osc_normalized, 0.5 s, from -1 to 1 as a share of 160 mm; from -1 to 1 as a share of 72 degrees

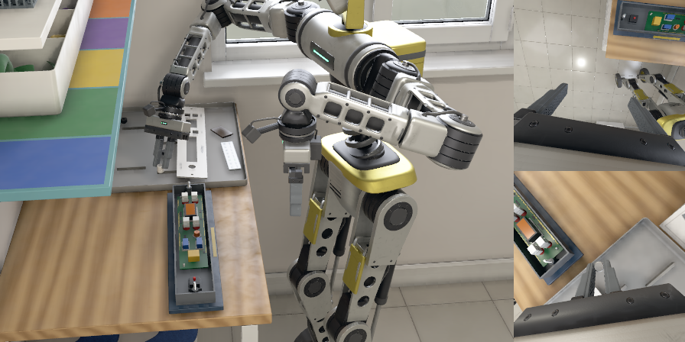R 448 -247 72, 35 33 -88, 68 -73 0, 16. L 358 380 319, 0 0 -100, -42 -91 0, 110. Base. Camera 894 1469 1075, -33 -80 -51, -92 39 -1

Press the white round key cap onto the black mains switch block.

[0.065, 0.545, 0.134, 0.000, 0.000, 0.000, 1.00, 0.000, 0.000, 0.000, 0.000, 0.000, 0.000, -1.00, 0.000, 0.000, 0.000]
